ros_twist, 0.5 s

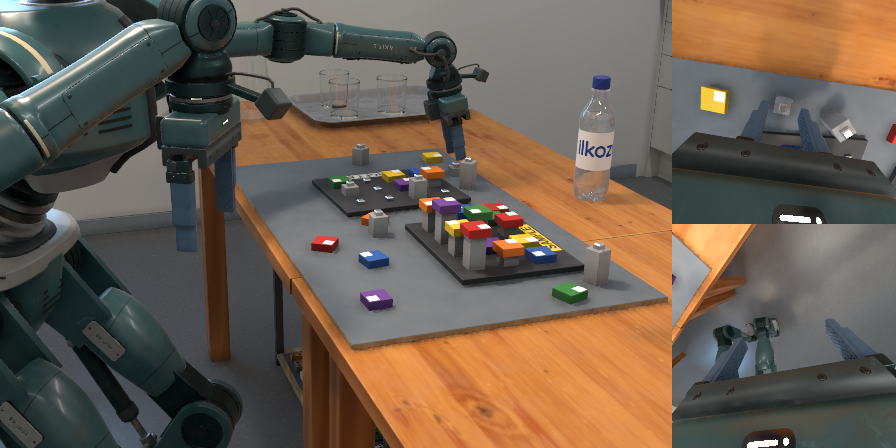R 355 -324 974, 0 0 -100, 0 -100 0, 110. L 541 603 801, 19 9 -98, 42 -91 0, 42. Base. Camera 678 -1183 1308, -20 92 -35, 98 21 0

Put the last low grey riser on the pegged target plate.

right_twist: {linear: {x: 0.000, y: 0.000, z: 0.000}, angular: {x: 0.00, y: 0.00, z: 0.00}}
right_gripper: {position: 0.110}
left_twist: {linear: {x: 0.001, y: 0.001, z: -0.062}, angular: {x: 0.00, y: 0.00, z: 0.00}}
left_gripper: {position: 0.042}
cmd_vel: {linear: {x: 0.000, y: 0.000}, angular: {z: 0.000}}
